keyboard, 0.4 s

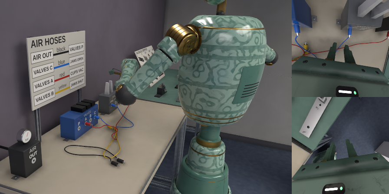R 463 476 1776, -8 94 33, 85 -11 51, 34. L -116 504 1422, -26 93 26, 50 -10 86, 24. Base. Camera 625, 2 32 95, 100 -6 0

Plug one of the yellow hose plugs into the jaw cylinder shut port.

L> a27 f18 s101 k3 e4 j1
